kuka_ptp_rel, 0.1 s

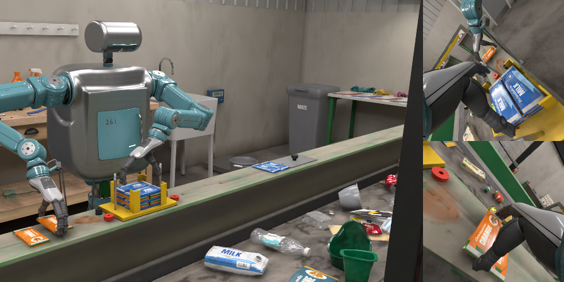R joints 62 88 -83 114 -136 39 -132, 431 -447 26, 1 -9 -100, 100 0 1, 96, tips 16 -18 119, 21 112 120, 4 112 122. L joints 75 2 -74 80 75 -63 -21, 448 -137 103, 8 -2 -100, 1 100 -2, 96, tips 15 26 115, 21 -120 115, 4 -120 117. Torso joints 356. Base. Camera 1644 -1040 593, -68 70 -23, 71 70 3

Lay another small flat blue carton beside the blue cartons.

R: PTP_REL {A1 -0.36, A2 -0.26, A3 -0.21, A4 -0.78, A5 -0.28, A6 -0.73, A7 0.02}
L: PTP_REL {A1 -1.00, A2 0.01, A3 -0.40, A4 -0.62, A5 -0.48, A6 0.86, A7 -0.77}
